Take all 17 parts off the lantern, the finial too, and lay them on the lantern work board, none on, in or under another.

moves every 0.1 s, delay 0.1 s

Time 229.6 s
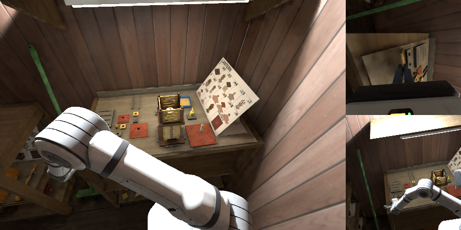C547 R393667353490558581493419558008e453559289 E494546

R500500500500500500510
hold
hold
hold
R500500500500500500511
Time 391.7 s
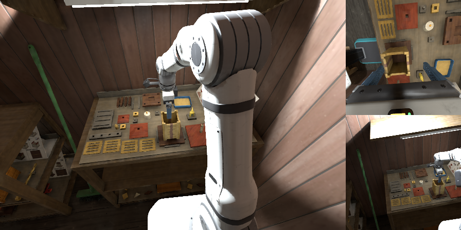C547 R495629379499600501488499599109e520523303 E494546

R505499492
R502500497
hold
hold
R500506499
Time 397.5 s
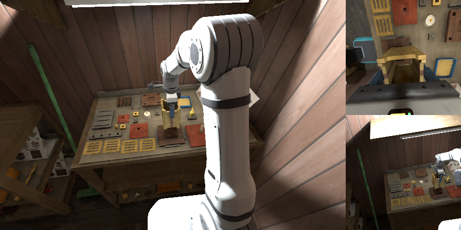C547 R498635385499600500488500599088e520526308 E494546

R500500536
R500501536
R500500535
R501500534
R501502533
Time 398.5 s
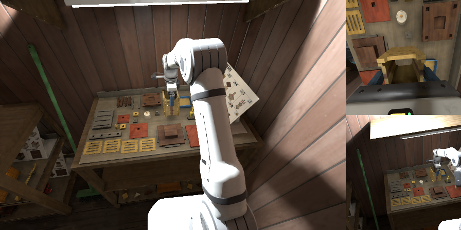C547 R498644413499600500488500599088e517543331 E494546

R501513499
R500506499
R500502499
hold
hold
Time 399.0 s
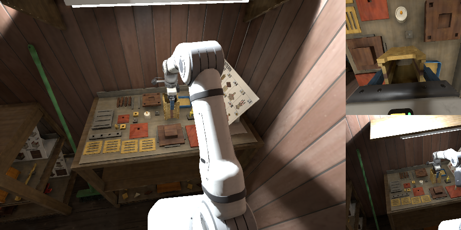C547 R498649412499600500488500599088e517545333 E494546

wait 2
R500500500
R500501500
R500502500
R500502500
R500502500
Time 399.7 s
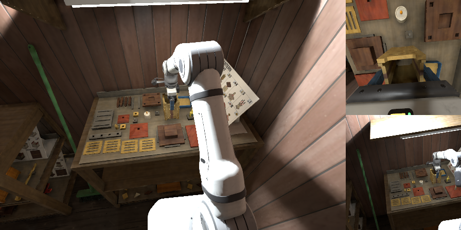C547 R498650413499600500488500599088e517545334 E494546

R500502499
R500502499
R501502499
R501503499
R500503500
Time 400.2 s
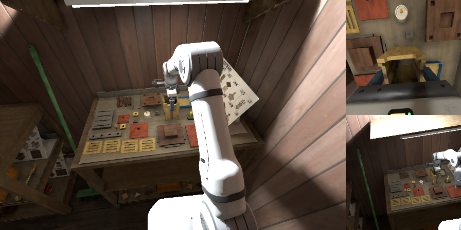C547 R498651412499600500488499599088e517546334 E494546

R500503500
R499502500
R500502500
R500502500
R500503500
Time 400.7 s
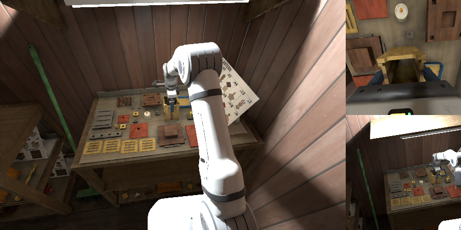C547 R498653413499600500488500599088e516546335 E494546

R500503499
R500499500
hold
hold
R500499499
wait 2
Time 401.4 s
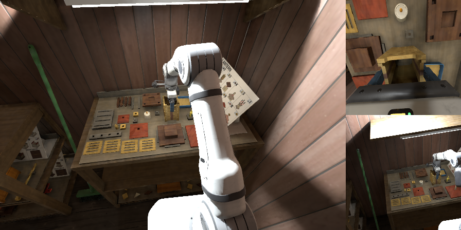C547 R498653412499600500488500599088e516546335 E494546

R500500500500500500522
hold
hold
hold
hold
hold
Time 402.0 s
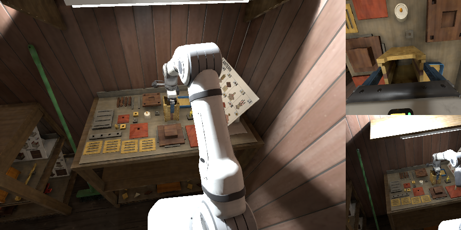C547 R498653413499600500488500599110e516546335 E494546

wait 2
R500490499
R500479499
R499465500
R499459500
R501459496
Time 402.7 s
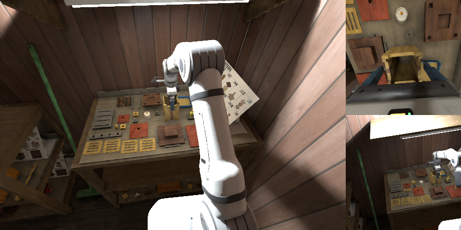C547 R498646412499600501488499599110e517544332 E494546

R505464487
R510474475
R513483466
R516489461
R517490460
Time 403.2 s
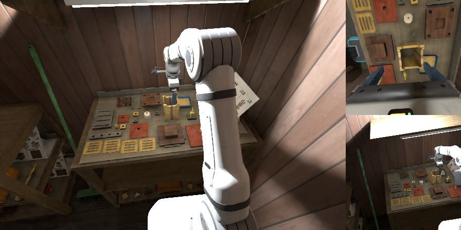C547 R501630404499600501488499599110e520533321 E494546

R517490459
R516491459
R516491458
R517492457
R518493457
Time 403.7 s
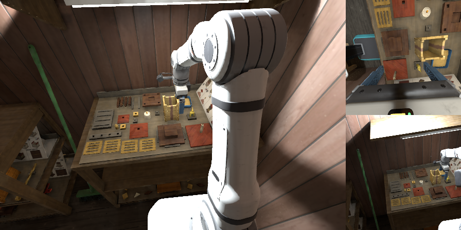C547 R509625383499600501488499599110e525522302 E494546

R518494458
R518494459
R518493459
R518493459
R517493459
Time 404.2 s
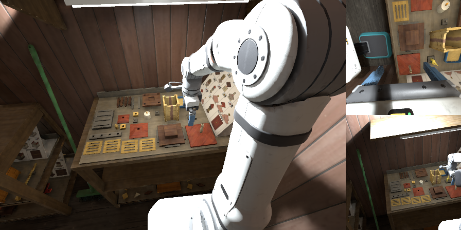C547 R518622361499600501488499599110e530516282 E494546

R516493462
R514494467
R511496476
R508498483
R505499492
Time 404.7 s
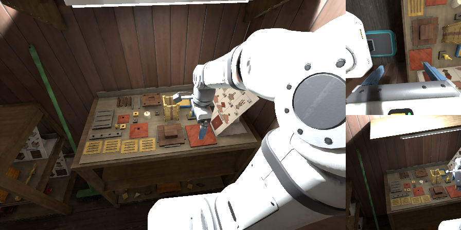C547 R525619344499600501488499599110e533514263 E494546

R502499497
hold
hold
hold
hold
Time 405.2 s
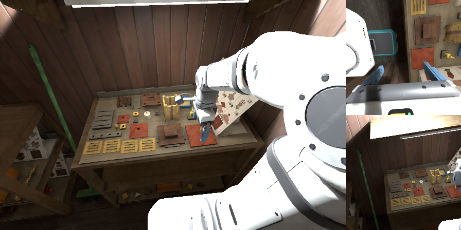C547 R527619341499600500488499599110e533514261 E494546

hold
hold
hold
hold
hold
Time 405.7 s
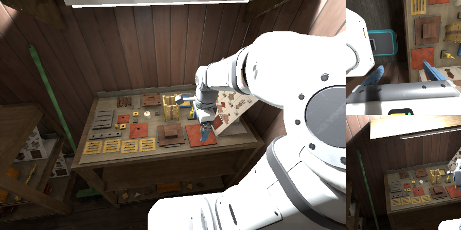C547 R527619341499600500488500599110e533514261 E494546

hold
hold
hold
hold
hold
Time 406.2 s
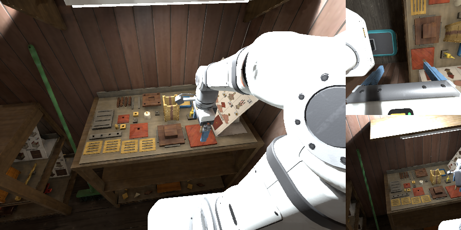C547 R527619341499600500488500599110e533514261 E494546

done
